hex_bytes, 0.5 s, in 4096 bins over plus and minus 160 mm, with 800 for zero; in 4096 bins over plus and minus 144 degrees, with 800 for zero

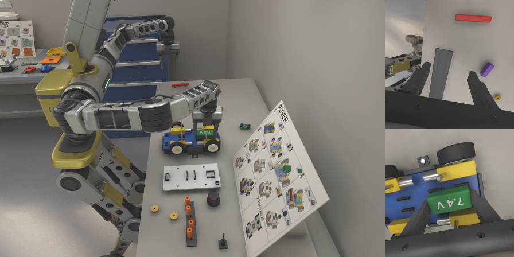R 30 686 908, -7 99 13, 100 6 5, 69. L -134 583 1334, 0 100 -2, 100 0 2, 66. Base. Camera 753, -2 59 81, 100 3 0

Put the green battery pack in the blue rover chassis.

8038028607DD7B480075F800800800800800800671800800800
